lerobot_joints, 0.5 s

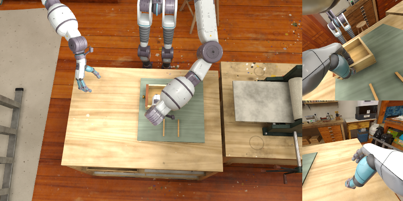R joints 12 73 -31 121 26 -37 96, 561 -334 122, 22 52 -83, 91 -42 -1, 82, tips 21 6 153, 30 109 155, 6 109 155. L joints 72 18 -79 59 94 -106 -132, 654 80 53, -3 1 -100, 100 9 -3, 2, tips 20 -47 153, 27 -69 154, 7 -70 154. Torso joints 560. Base. Camera 1197 116 1636, -34 -5 -94, -11 99 -2
{"right_j1.pos": 12.0, "right_j2.pos": 72.8, "right_j3.pos": -31.1, "right_j4.pos": 120.8, "right_j5.pos": 26.0, "right_j6.pos": -36.9, "right_j7.pos": 96.5, "right_grip.pos": 69, "right_thumb_x.pos": 21.2, "right_thumb_y.pos": 6.3, "right_thumb_z.pos": 153.5, "right_index_x.pos": 29.7, "right_index_y.pos": 109.1, "right_index_z.pos": 154.9, "right_middle_x.pos": 5.9, "right_middle_y.pos": 109.1, "right_middle_z.pos": 154.5, "left_j1.pos": 72.0, "left_j2.pos": 17.9, "left_j3.pos": -78.8, "left_j4.pos": 59.4, "left_j5.pos": 94.1, "left_j6.pos": -106.5, "left_j7.pos": -132.1, "left_grip.pos": 2, "left_thumb_x.pos": 20.0, "left_thumb_y.pos": -47.0, "left_thumb_z.pos": 152.8, "left_index_x.pos": 27.5, "left_index_y.pos": -69.3, "left_index_z.pos": 154.5, "left_middle_x.pos": 6.5, "left_middle_y.pos": -70.4, "left_middle_z.pos": 153.6, "t1.pos": 560.1, "forward.pos": 0.0, "left.pos": 0.0, "turn_left.pos": 0.0}

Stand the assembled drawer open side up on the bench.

{"right_j1.pos": 12.1, "right_j2.pos": 72.7, "right_j3.pos": -31.1, "right_j4.pos": 120.7, "right_j5.pos": 26.0, "right_j6.pos": -37.0, "right_j7.pos": 96.4, "right_grip.pos": 69, "right_thumb_x.pos": 21.1, "right_thumb_y.pos": 5.7, "right_thumb_z.pos": 152.6, "right_index_x.pos": 29.6, "right_index_y.pos": 109.6, "right_index_z.pos": 154.2, "right_middle_x.pos": 6.0, "right_middle_y.pos": 109.4, "right_middle_z.pos": 154.3, "left_j1.pos": 71.9, "left_j2.pos": 17.8, "left_j3.pos": -78.8, "left_j4.pos": 59.1, "left_j5.pos": 93.9, "left_j6.pos": -106.3, "left_j7.pos": -132.3, "left_grip.pos": 2, "left_thumb_x.pos": 20.1, "left_thumb_y.pos": -45.8, "left_thumb_z.pos": 152.9, "left_index_x.pos": 27.6, "left_index_y.pos": -70.3, "left_index_z.pos": 154.5, "left_middle_x.pos": 6.5, "left_middle_y.pos": -71.4, "left_middle_z.pos": 153.5, "t1.pos": 559.9, "forward.pos": 0.0, "left.pos": -0.1, "turn_left.pos": 0.0}
